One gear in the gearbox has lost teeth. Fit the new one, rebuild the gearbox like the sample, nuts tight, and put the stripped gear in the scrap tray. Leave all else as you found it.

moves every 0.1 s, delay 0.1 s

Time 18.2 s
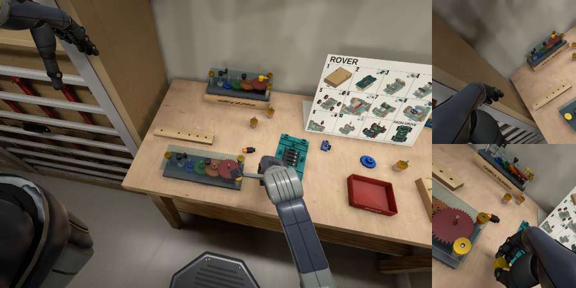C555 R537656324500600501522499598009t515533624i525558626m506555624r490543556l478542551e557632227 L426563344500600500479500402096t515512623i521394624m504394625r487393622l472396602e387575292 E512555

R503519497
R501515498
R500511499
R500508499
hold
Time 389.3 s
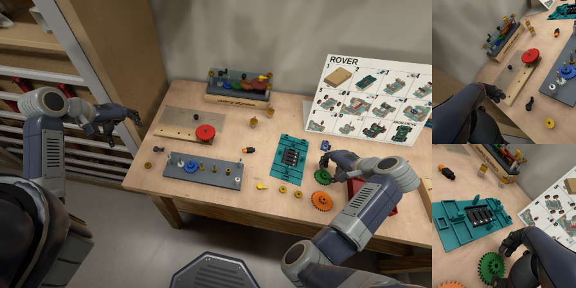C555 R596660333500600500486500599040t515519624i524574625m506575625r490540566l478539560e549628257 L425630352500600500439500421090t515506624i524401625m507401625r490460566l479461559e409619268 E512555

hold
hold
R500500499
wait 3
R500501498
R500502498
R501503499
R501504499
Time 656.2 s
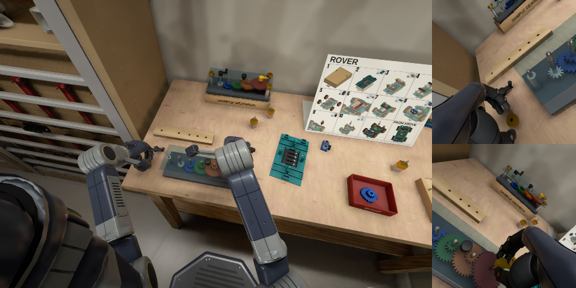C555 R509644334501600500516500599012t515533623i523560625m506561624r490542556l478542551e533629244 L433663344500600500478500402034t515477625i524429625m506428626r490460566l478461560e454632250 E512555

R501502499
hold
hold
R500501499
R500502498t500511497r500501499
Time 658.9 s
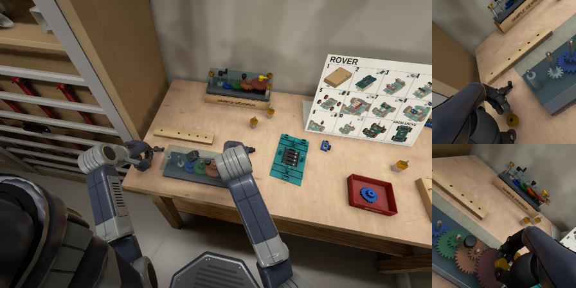C555 R509648334500600500516500599012t514533624i524559625m506561624r490543556l478542551e535630243 L433663344500600500478500402034t515477625i524429625m506428626r490460566l478461560e454632250 E512555

R500500499t504523491i498487495m500489496
R500502499
hold
R501502499t503522492
Rt503521493i497488496m499490496
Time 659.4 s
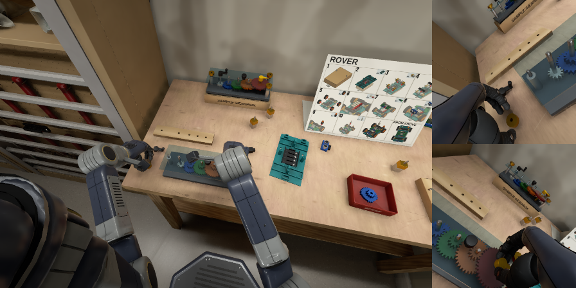C555 R509649334500600500516500599011t515534624i524559625m506560625r490543556l478542551e536630243 L433663344500600500478500402034t515477625i524429625m506428626r490460566l478461560e454632250 E512555

hold
Rt503522492
hold
Rt502518493i499490496m500492496
R500502498t502516494i499491496m500493497
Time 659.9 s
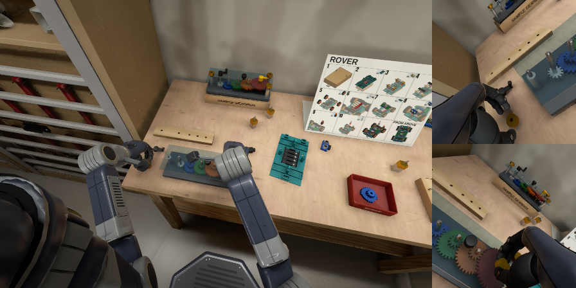C555 R509649334500600500516499599010t515534624i523558625m506560625r490543556l478542551e536630243 L433663344500600500478500402034t515477625i524429625m506428626r490460566l478461560e454632250 E512555

R500503499t502515495i499492497m500494498
Rt502516494
Rt503523491i498489496m500491496
R501503498t503524491m500490496
Rt503526490i497487495m500488495
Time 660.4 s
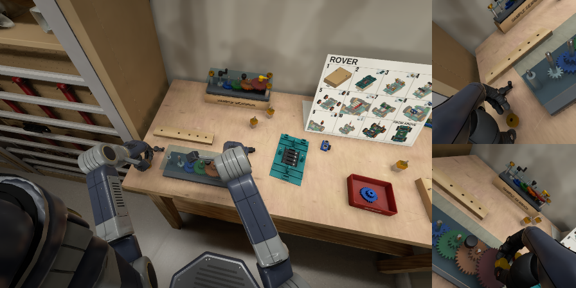C555 R509649334500600501516499599010t515534624i524558625m506560624r490543556l478542551e536630243 L433663344500600500478500402034t515477625i524429625m506428626r490460566l478461560e454632250 E512555

Rt502520493i497490496m500491496
R501500499t501507498i499497499m500497499
R501499499t500499500i501501500m499501500
R501499499t500498500i501502500m499502500
Rt500497500i500503500m500503500
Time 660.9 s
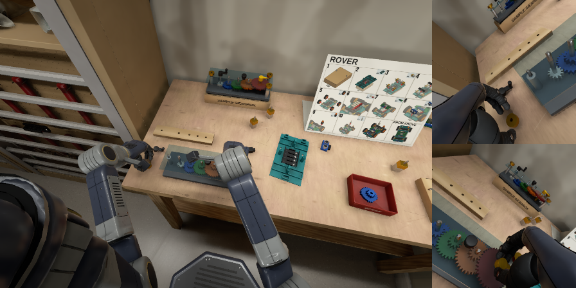C555 R509649334501600500516500599014t515532624i525560625m506561625r490543556l478542551e536630243 L433663344500600500478500402034t515477625i524429625m506428626r490460566l478461560e454632250 E512555

R500497499t500496500i500504500m500504500
R500495499t500493500i500508500m500507500r500498504l501498502
R501492499t500495500r500499504l501497503
R501490499i499505500r500498507l500498506
R501489499500499500500l500499505
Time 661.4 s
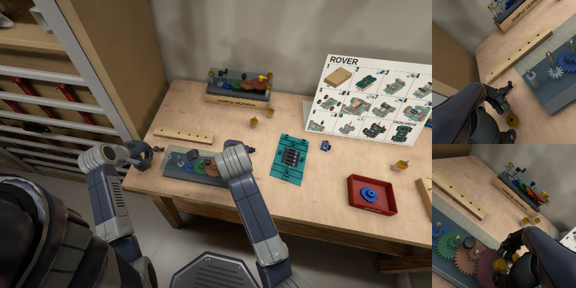C555 R509646334500600500516500599028t515525624i524568625m506569625r490541560l479539555e534629244 L433663344500600500478500402034t515477625i524429625m506428626r490460566l478461560e454632250 E512555

R501488499500498500500r500500504
R500485499500493500500r500500502
R500482499500488500500r500500502l500500502
R500481500500486500500
R500482501500485500500
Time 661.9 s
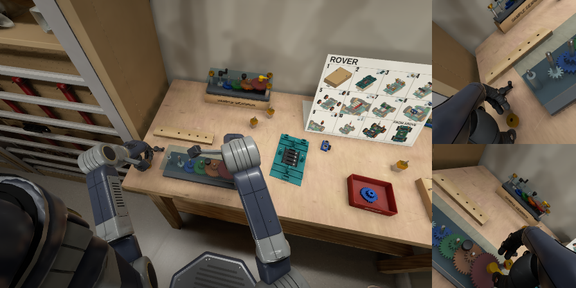C555 R509638334501600500500500600029t515525624i524569625m506569625r490540565l478539559e533628247 L433663344500600500478500402034t515477625i524429625m506428626r490460566l478461560e454632250 E512555

R500483501500486500500r500500501
R499485500500488500500
R499487499500490500500
R500490499500493501500
R501494499500496501500
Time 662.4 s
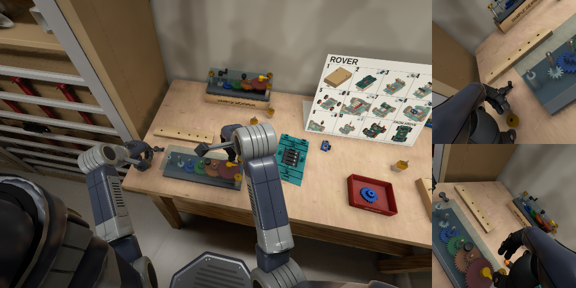C555 R508630335500600500479500598029t515525624i524569625m506569625r490540566l478539560e531627251 L433663344500600500478500402034t515477625i524429625m506428626r490460566l478461560e454632250 E512555

hold
hold
R500500499
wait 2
L501500499
L501502499
L501503499
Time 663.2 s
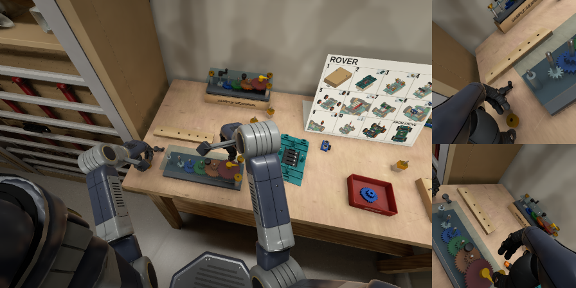C555 R508630335500600500477500597029t515525624i524569625m506569625r490540566l478539560e530627251 L433663344500600500478500402034t515477625i524429625m506428626r490460566l478461560e454632250 E512555

L501504500
L501504500
L501505499
L501505499
L500504499
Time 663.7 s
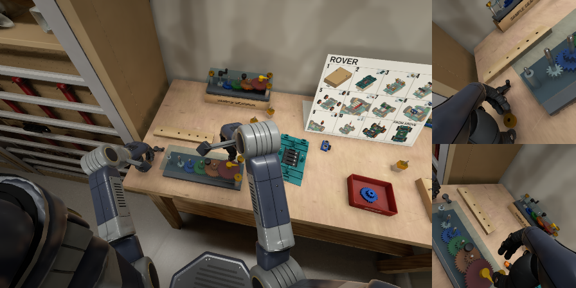C555 R508630335500600500477500597029t515525624i524569625m506569625r490540566l478539560e530627251 L434666344500600500478500402034t515477625i524429625m506428626r490460566l478461560e455632250 E512555

L500502499
L501501499
L501501499
hold
hold
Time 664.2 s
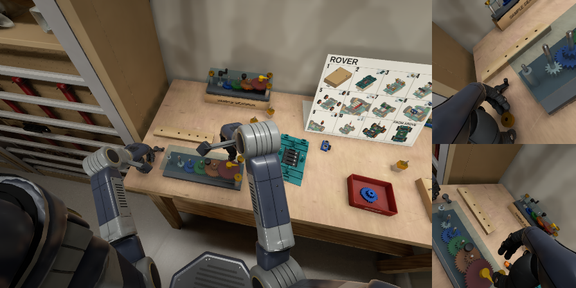C555 R508630335500600500477500597029t515525624i524569625m506569625r490540566l478539560e530627251 L434667344500600500478500402034t515478625i524429625m506428626r490460566l478461560e456632250 E512555

hold
Lt500501500
hold
L501499499
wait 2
L501500499t500494500i500505500m500505500
L502501499
Lt500494500i500505500m500505500
Lt500493500i500505500m500505500
Lt501495499i499502500m500502499l500500499
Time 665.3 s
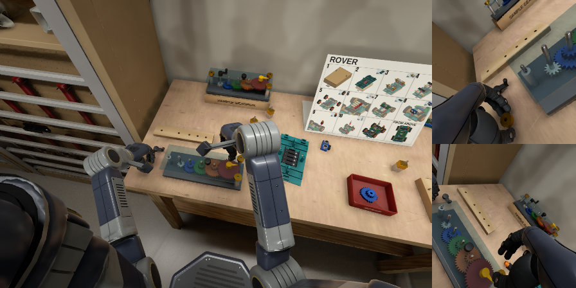C555 R508630335500600500477500597029t515525624i524569625m506569625r490540566l478539560e530627252 L434667344500600500478500402025t514474625i524435625m506435626r490460566l478461560e456632250 E512555

Lt501487497i499505499m500505498r500499498l501499498
Lt502479494i498509498m500509497r500500497l501500497
Lt502477493i499511497m500511496l501500497
L501500499t502479493r500500497l501500497
L500499499m499511496r500500497
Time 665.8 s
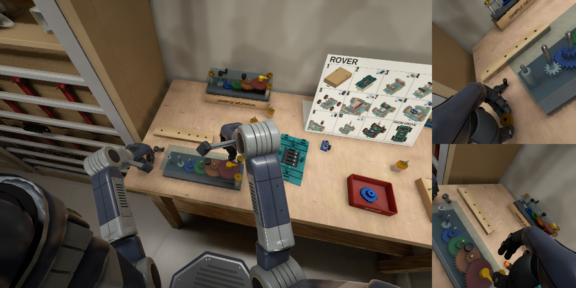C555 R508630335500600500477500597029t515525624i524569625m506569625r490540566l478539560e530627252 L434667344500600500478500402017t515469624i524438625m506437625r491460562l479461556e456632250 E512555

L500497499t502482494i498508497m499509496l500500498
L500493499t501490497i499504498m500506498r499500497l500500498
L501490499500499500500t501491498i499504499l500500498
L501488499500498500500r500499497l500499498
L501485499500496500500t501486496i499506498m500508497r500499498l500499498
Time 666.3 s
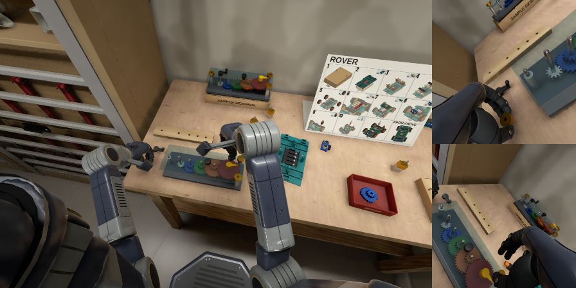C555 R508630335500600500477500597029t515525624i524569625m506569625r490540566l478539560e530627251 L434664344500600500480500402018t515470625i524438625m506436625r490460558l479460553e455632250 E512555

L502479499500491500500t501487496m499507497
L504475500500487500500t501489497i499504499m499506498r500499499l500499499
L504473500500485500500t501490497
L504473500500485500500t501487496i499505498m500507497r500499499l500499499
L506478499500485500500t501485496i499507498m500508497r499499499
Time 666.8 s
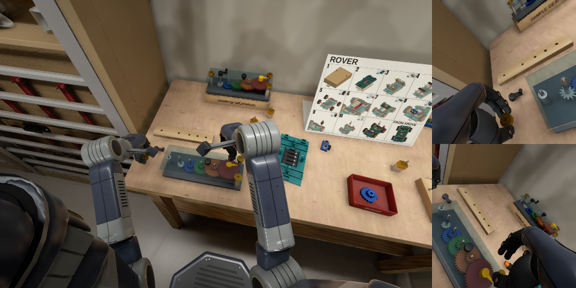C555 R508630335500600500477500597029t515525624i524569625m506569625r490540566l478539560e530627251 L436651344500600500503500400018t515470624i524438625m506437625r490459557l478459551e451632250 E512555

L508484499500484500500m500509497
L511490500500484500500t502481494i499509498m500510496r499499500
L513494500500484500500r500499500
L514496500500483500500t501484495i499507498m500508497
L514497499500483500500t501488496i499504498m500506497
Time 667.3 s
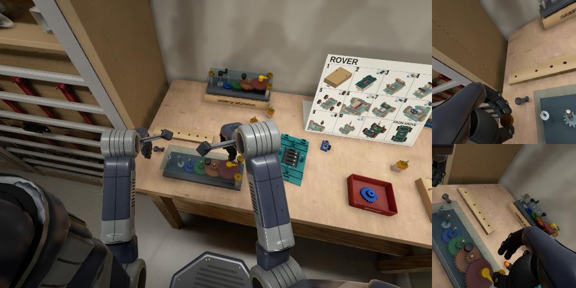C555 R508630335500600500477500597029t515525624i524569625m506569625r490540566l478539560e530627251 L442646344500600500534500406017t515470624i524438625m506437625r490457556l478458551e446632252 E512555

L513498499500484500500t500491498i499503499m500505498
L513497499500484500500t500493498i499502499m500504498
L513496499500483500500t501490498i499504499m499507498
L512496499500483500500t501485496i499506498m499508497
L512496500500484500500t501483495i499507498m499509496
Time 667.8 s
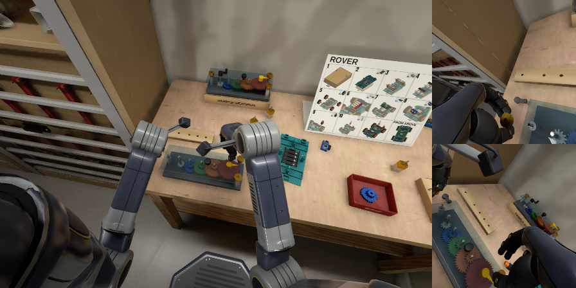C555 R508630335500600500477500597029t515525624i524569625m506569625r490540566l478539560e530627251 L448644344500600500562500422018t515470624i524438625m506437625r490457556l478458551e436631262 E512555

L512497499500484500500t501485495
L512499499500483500500t501487496i499506498m500508497
L512501499500483500500i499505498m500507497
L511503499500486500500t501486496i499506498m500508497
L509504499500489499500t501484495m500509497
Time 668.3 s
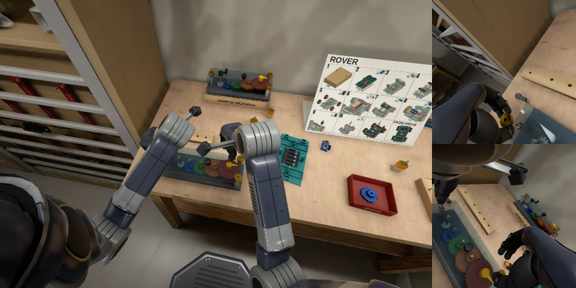C555 R508630335500600500478500597029t515525624i524569625m506569625r490540566l478539560e530627251 L455644344499600500583501444017t515470624i524438625m506437625r490457556l478458551e434628275 E512555

L505505498500493499500
L502505498t501487496i499505499m500508497
L501504498
L500502499t500488497m500507497
L500501499t500489497
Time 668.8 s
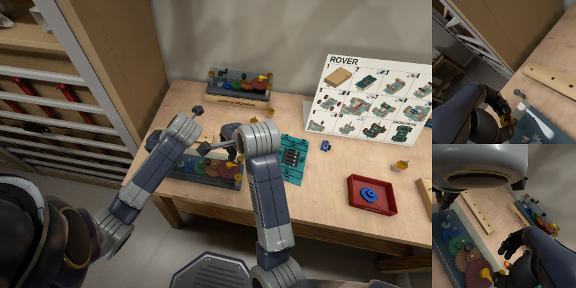C555 R508630335500600500477500597029t515525624i524569625m506569625r490540566l478539560e530627251 L456647344500600500586500450018t515470624i524438625m506437625r490457556l478458551e435628276 E512555

Lt500490497i499504498
Lt501490498i500503499m500506498
Lt501491498
Lt501486496i499505499m499507497
Lt501487496
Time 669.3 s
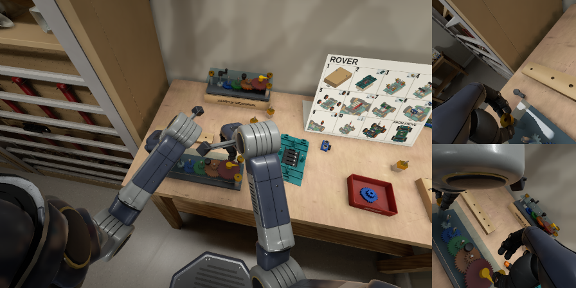C555 R508630335500600500477500597029t515525624i524569625m506569625r490540566l478539560e530627251 L456647344500600500586500449018t515470624i524438625m506437625r490457556l478458551e435628275 E512555

L501500500t500489497i499504499
Lt500490498m500506498
L500501500
L500502500i500503499
L500502499t500492498m500505498
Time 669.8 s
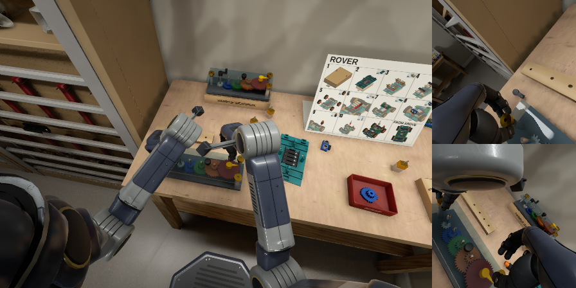C555 R508630335500600500477500597029t515525624i524569625m506569625r490540566l478539560e530627251 L456648345500600500586500449018t515470625i524438625m506437625r490457556l478458551e435628275 E512555

L501502499t500494498i500501499m500504498l500500501
Lt500495499i499501500r500500501
L501500499t500496499i499500500m500503499r500501503l501501502
Lt500492498i499503499m500505498l501501502
L500500499t501488497i500504499m500507498r500500501l501500501
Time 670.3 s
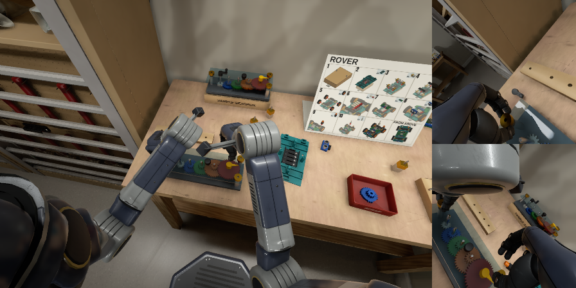C555 R508630335500600500477500597029t515525624i524569625m506569625r490540566l478539560e530627251 L456649345500600500586500449019t515471625i523438625m506437625r490458559l479459553e435628275 E512555

Lr500499498l500499499
Lt501487496i499504499m500507497
Lt501489497
Lt500492498i499502499m500505498r500500499l500500499
L501500499m500506498
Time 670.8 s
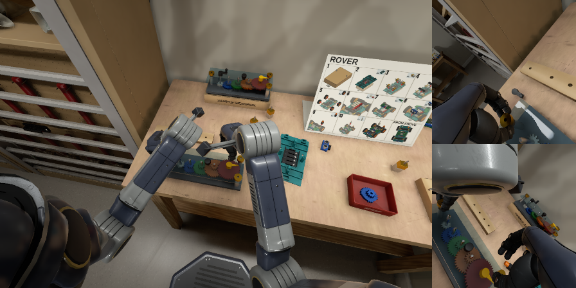C555 R508630335500600500477500597029t515525624i524569625m506569625r490540566l478539560e530627251 L456649345500600500586500449018t515470624i523438625m506437625r490457557l478458552e435628275 E512555

L501501498t500490497i500503499
L500502498t501488497i500504499m499507497
Lt501487497i499505499m499508497
L500500499i499505499
Lt501487496
Lt501489497i500503499m500506498
Lt500491497i500502499m500505498
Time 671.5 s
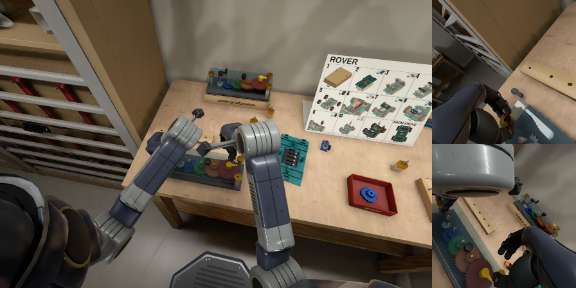C555 R508630335500600500477500597029t515525624i524569625m506569625r490540566l478539560e530627251 L456650345500600500586500449018t515470625i524439625m506437625r490457556l478458551e435628274 E512555

L500500499500501500500t500493498i500501499e497499501
L500500499500509500500
L500500499500518500500t500489497i499503499m500506497
L501501498500528500500t501485496i499505499m500508497
L501501498500537500500t500482495i499506499m500509497
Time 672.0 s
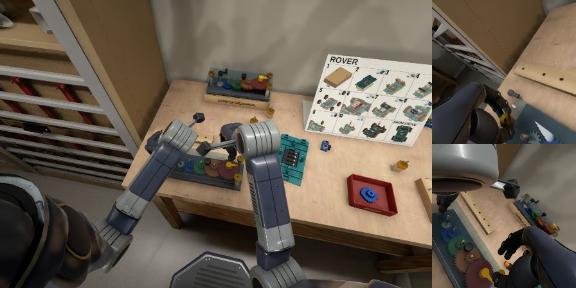C555 R508630335500600500477500597029t515525624i524569625m506569625r490540566l478539560e530627251 L456650345500600500570499428018t515470624i524438625m506437624r490457556l478458551e436630265 E512555

L501500498500541500500t500481494i499507498m500510496
L501500499500541500500t500479493i499509497m500511495
L500500500501540500500t500480493
L500500500501540500500t500481494i498508498m499511496
L500500500501541500500i498506498
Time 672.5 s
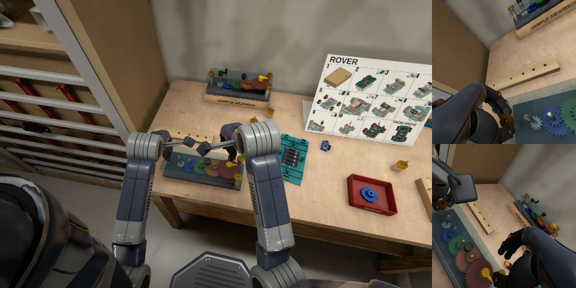C555 R508630335500600500477500597029t515525624i524569625m506569625r490540566l478539560e530627252 L456650345500600499500499400016t515470624i524439625m506438624r490457556l478458551e450632250 E512555

L500500500501541500500
L499500500501541500500t500483495i499505499m500508497e464498516
L499500500500541500500t499485495i500503499m501506497
L499501499500541500500t498487496i500502499m501504498
L500501499500541500500t497490497i500501499m500504498
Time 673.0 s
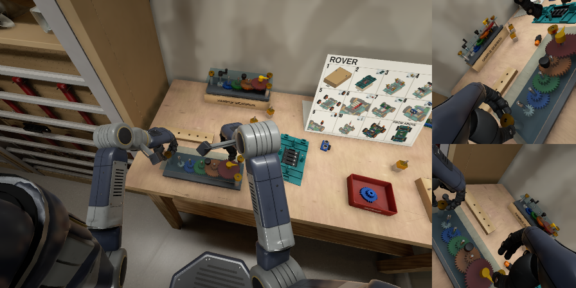C555 R508630335500600500477500597029t515525624i524569625m506569625r490540566l478539560e531627252 L457650345500600500429500430017t516471624i524439625m506438624r490457556l478458551e431630259 E512555

L500501500500541500500
L500501500500541500500t498484495i499505499m499508497
L500500500499540500500t498478493i499508498m500509496
L501500500499539500500m500510496e475476537
L501501500500532500500
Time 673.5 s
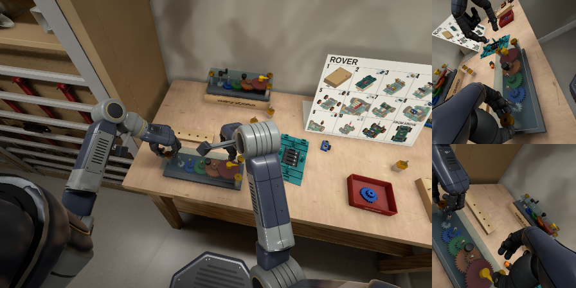C555 R508630335500600500477500597029t515525624i524569625m506569625r490540566l478539560e531627252 L457650345500600500400500500017t516470624i524439625m506438624r490457556l478458551e413619277 E512555

L501501500500523500500
L501501500500513501500t498480493i498507498
Lt498481494i498506498m499509496
hold
Lt497482495i499506498m500508497
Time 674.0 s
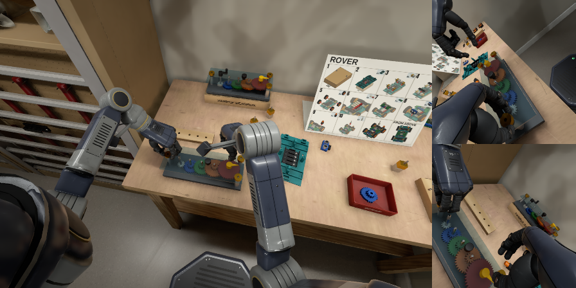C555 R508630335500600500477500597029t515525624i524569625m506569625r490540566l478539560e531627252 L457650345500600500402500522017t515470624i524439625m506438624r490457556l478458551e411615283 E512555

Lt498487496i499504499m500506498
Lt499495499i500501500m500502500
Lt500501500i500499500m500499500
L501501500t500502500i500498500m500498500
Lt500503500i500497500m500497500
Lt499503500i500496500m500496500
Lt500503500
Li500497500r500501502l500501501
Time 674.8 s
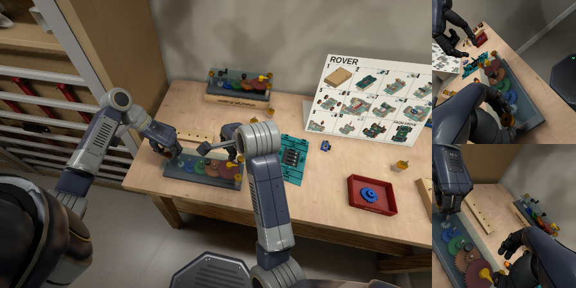C555 R508630335500600500478500597029t515525624i524569625m506569625r490540566l478539560e531627251 L457651345500600500402500522026t516475625i524434625m506434625r490457556l478458551e411615283 E512555

Lt500501500i500498500m500499500
Li500498500m500499500r500502506l501502505
L501499499500498500500m500498500r500501504l501501504
L501499499500490500500
L500499499500480500500t499500499r500500502l500500502
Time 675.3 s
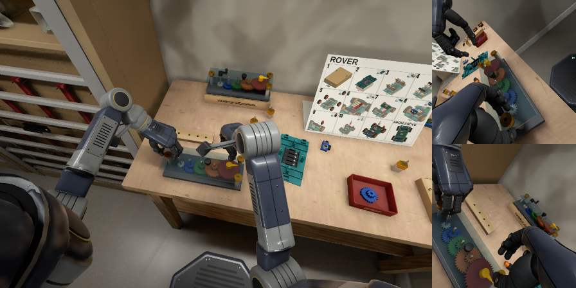C555 R508630335500600500477500597029t515525624i524569625m506569625r490540566l478539560e531627251 L457650345500600500402500518030t516476625i524431625m506431625r490459562l479461556e412616281 E512555

L501498498500468500500r500500502
L501498498500459500500t499500500r500500502l500500502
L501498499501455500500r500500502l500500502e528522462
L501498499501455501500r500500502
L501498499500455501500l501500502
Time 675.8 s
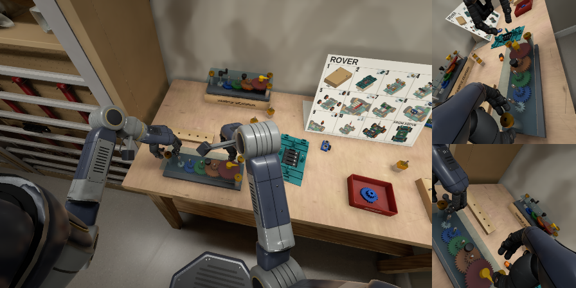C555 R508630335500600500477500597029t515525624i524569625m506569625r490540566l478539560e531627251 L456650345500600500414500450030t515476624i524431625m506430625r490460565l478461558e425628262 E512555

L501498499500455500500r500500501
L501498499500455500500
L501498499500455501500
L501498498500455501500
L502499498500455501500
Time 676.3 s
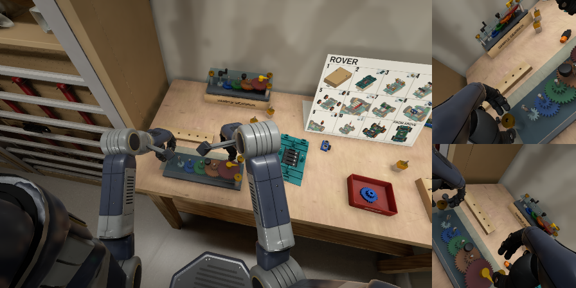C555 R508630335500600500478500597029t515525624i524569625m506569625r490540566l478539560e530627251 L456649345501600500484500401030t515476624i524431625m506430625r490460566l479461560e450632250 E512555

L502500499500457501500
L501501499500460501500
L500501499499459500500
L500499499500457500500
L500498500500462501500
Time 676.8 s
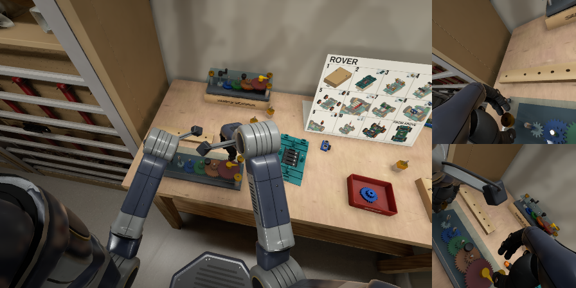C555 R508630335500600500477500597029t515525624i524569625m506569625r490540566l478539560e530627252 L456649345501600500561500421030t515476624i524431625m506430625r490460566l479461560e436630264 E512555

L501498500500471501500
L502501499500482500500
L501504498
L500504498499499500500
L500502498
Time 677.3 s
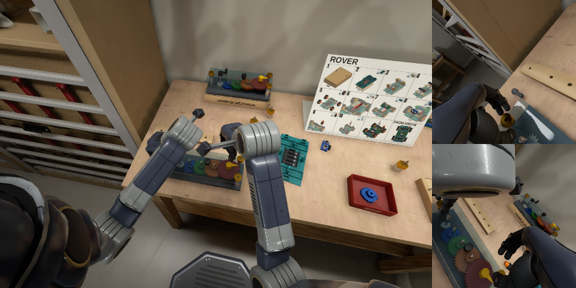C555 R508630335500600500477500597029t515525624i524569625m506569625r490540566l478539560e530627251 L456650344500600501586500449030t515476624i524431625m506430625r490460566l479461560e435628274 E512555

hold
hold
Lt500499500
Lt500495500i500504500m500504500
Lt500495500
Lt500495500i500504500m500504500
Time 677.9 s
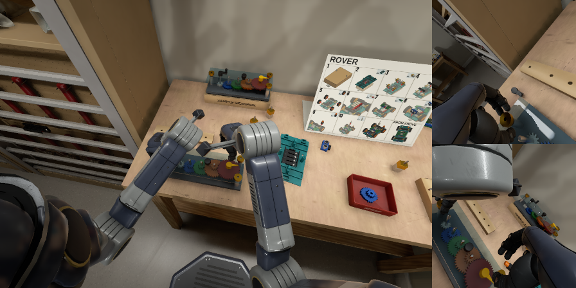C555 R508630335500600500477500597029t515525624i524569625m506569625r490540566l478539560e530627251 L456650344500600500586500449024t515472624i524434625m506433625r490460566l479461560e435628274 E512555

Lt500497500i500504500m500504500
Lt500494498i499502499m500502499l500500499
Lt501486496i499506498m500504498r500500497l500500497
Lt502479493i498509497m500507497
Lr500500497l500500497
L500499500500505500500i499510497m500508497r500500497l500500498
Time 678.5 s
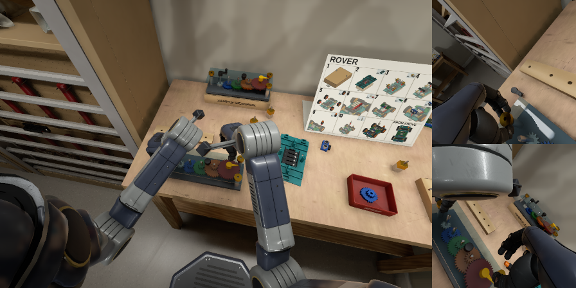C555 R508630335500600500477500597029t515525624i524569625m506569625r490540566l478539560e530627251 L456650344500600500586500449018t515469624i524436625m506436624r490460563l479461557e435629274 E512555

L500499500500514500500l500500498
L500499499500524500500t502483495i499509498m500507498r500500497l501499498
L500500499500534500500t502485495i498507498m500505498r500500497l501499498
L501500499500539500500t502487496m500504499l500499498
L501500499500541500500t501485495r500499497l500500498
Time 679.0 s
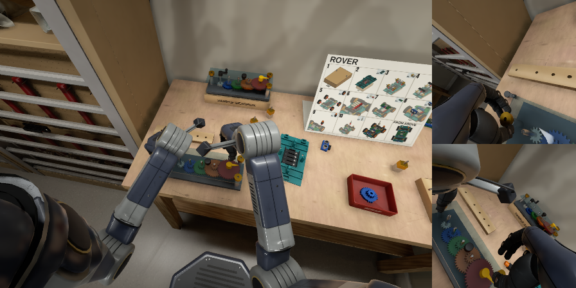C555 R508630335500600500477500597029t515525624i524569625m506569625r490540566l478539560e530627251 L456650344500600499557499418018t515469624i524436625m506437624r490460559l479460554e441632257 E512555

L501500500501541500500t501484495i499509498m500506498l500500498
L501499500501541500500t501482494i499510497m500507497l500499498
L501499500501541500500t502480493r499499499
L501499500501541500500
L501499499500541500500r499498499e470500516
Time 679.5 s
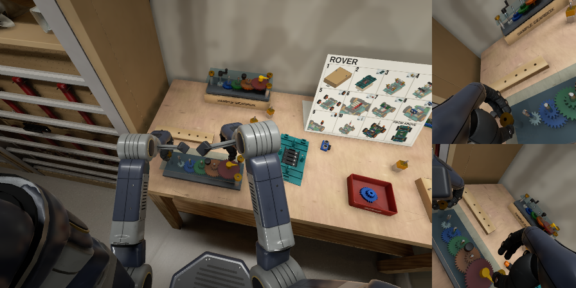C555 R508630335500600500477500597029t515525624i524569625m506569625r490540566l478539560e530627252 L456650345500600500482500402017t515469624i524437625m506437624r490458556l479458551e449632251 E512555

L501499499500541500500
L501499499500541500500
L501499499500541500500e450488527
L502499499500541500500
L502499499499541500500
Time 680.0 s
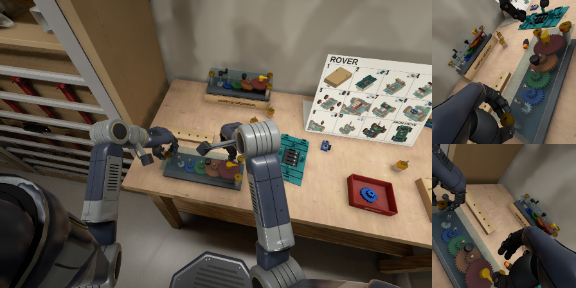C555 R508630335500600500477500597029t515525624i524569625m506569625r490540566l478539560e531627252 L456650345500600500418500443017t516469624i524437625m506438624r490457556l478458551e425628264 E512555

L502500499499542500500
L502500499500541500500
L502499499500536501500
L502499499499528501500
L502500498499517500500t499480493m500505498
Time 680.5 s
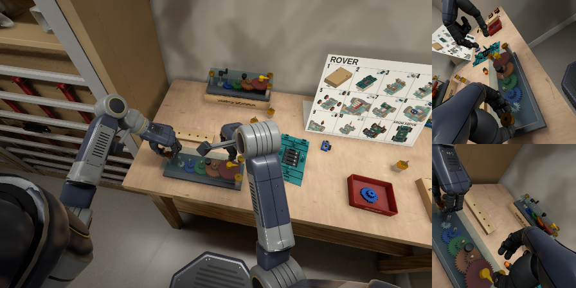C555 R508630335500600500477500597029t515525624i524569625m506569625r490540566l478539560e531627251 L457650345500600500401500512017t517469624i524437625m506438624r490457556l478458551e413617281 E512555

hold
L501499498
hold
Lt499481493
Lt500491497i499504499m500503499
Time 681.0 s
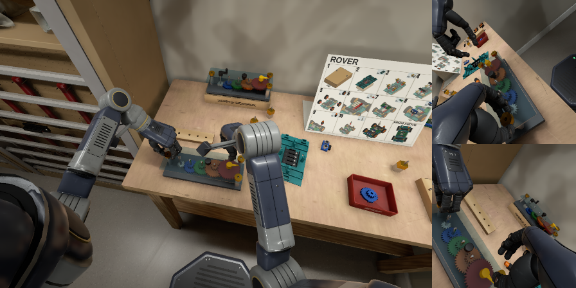C555 R508630335500600500477500597029t515525624i524569625m506569625r490540566l478539560e531627251 L457650345501600500402501521017t516469624i524437625m506438624r490457556l478458551e413616282 E512555

Lt501500500i500499500m500499500
Lt500502500i500498500m500498500
Lt500502500i500497500m500497500
Lt500503500i500496500m500496500
L501500499t500502500i500498500m500498500
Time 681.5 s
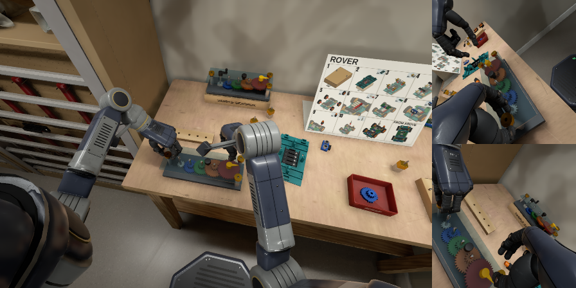C555 R508630335500600500477500597029t515525624i524569625m506569625r490540566l478539560e531627251 L457650345500600500402500521023t516473624i524434625m506435624r490457556l478458551e413616282 E512555

Li500499500m500499500
Lt499501500i500499500m500499500r500501502l500501501
L500499499500494501500t499501500m500498501r500502506l501502505
L500498498500485501500t499501500m500498501r500501504l500501504
L501498498500473500500r501503504l500501503e507513475
